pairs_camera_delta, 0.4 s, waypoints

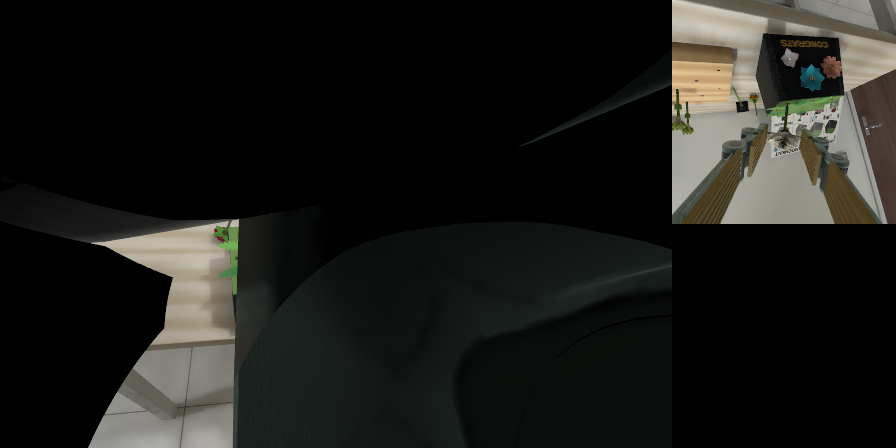R -12 69 559, -53 -47 70, -83 13 -54, 53. Base. Camera 671, 6 -60 -80

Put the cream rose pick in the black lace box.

position x=-12 y=+6 z=+18 rotation rx=-0.1 ry=+0.1 rz=+0.0 grip=-14 | base forward=+0 left=+0 turn_left=+0.0
